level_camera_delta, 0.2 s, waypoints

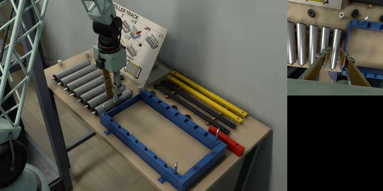R -134 917 1078, 0 100 0, 68 0 -73, 43. Camera 990, 0 65 76, 100 0 0

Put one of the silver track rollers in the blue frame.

R499519500500500500500
